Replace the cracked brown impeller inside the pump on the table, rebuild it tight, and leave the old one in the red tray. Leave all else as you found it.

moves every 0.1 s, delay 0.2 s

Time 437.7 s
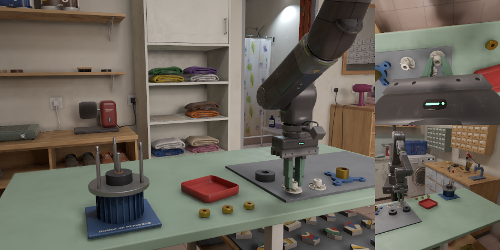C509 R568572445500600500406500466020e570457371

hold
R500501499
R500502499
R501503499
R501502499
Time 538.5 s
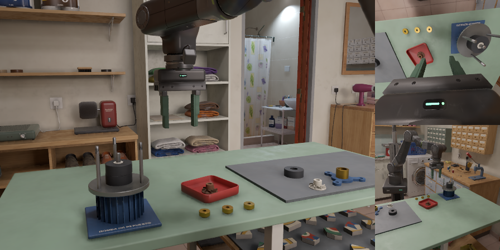C509 R498530432499600500406499466060e545453354

R549509512501500499494
R549510510
R549510509500500500495
R550510510
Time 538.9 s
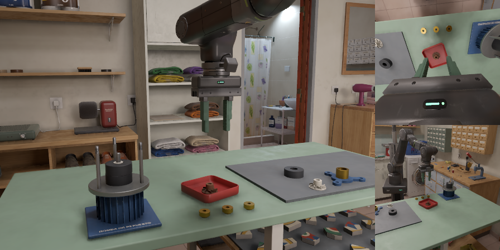C509 R523535439500600500406500466046e557450356

R550511511500500500496
R549511511500500499491
R549512511
R549512512
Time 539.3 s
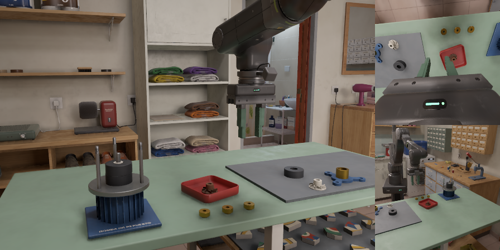C509 R542540443499600500406499465037e563449359

R549512512
R549512511
R549512511
R547513511
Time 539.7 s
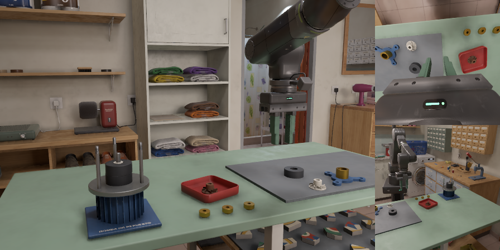C509 R566546450500600500406500466032e573452365

R539520509
R529529506
R518531503
R508528501
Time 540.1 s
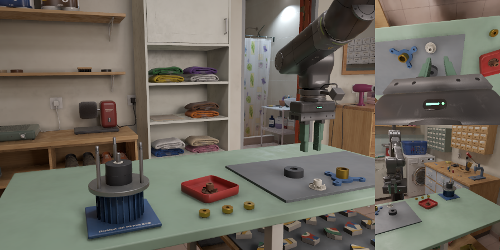C509 R585554455500600500406500466032e580456373

R502521500
R500514499
R500506499
R500502499
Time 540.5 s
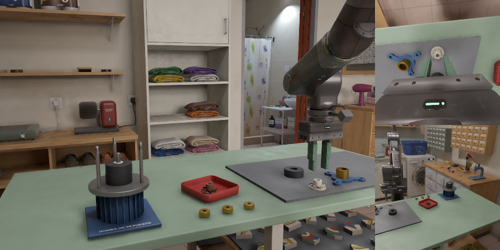C509 R589566456500600500406500466032e580460377

hold
hold
hold
hold
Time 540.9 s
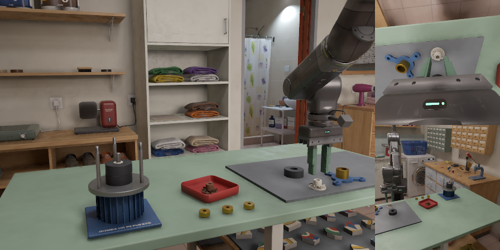C509 R589567456500600500406500466032e580460377

R499499499
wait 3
R500504499
R500509499
R500511499
